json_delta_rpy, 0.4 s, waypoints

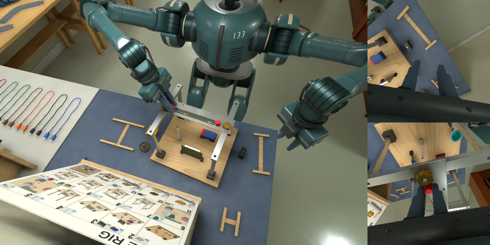R 424 -95 259, 5 46 -89, -100 10 -1, 15. L 450 278 262, 0 0 -100, 73 69 0, 33. Base. Camera 775 105 805, -47 -22 -86, -32 94 -6

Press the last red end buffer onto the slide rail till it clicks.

{"right": {"position": {"x": 0.6, "y": -0.4, "z": -10.1}, "rotation": {"roll": -0.3, "pitch": 0.3, "yaw": 0.0}, "grip": 0.00}, "left": {"position": {"x": 0.5, "y": -0.1, "z": -0.2}}}
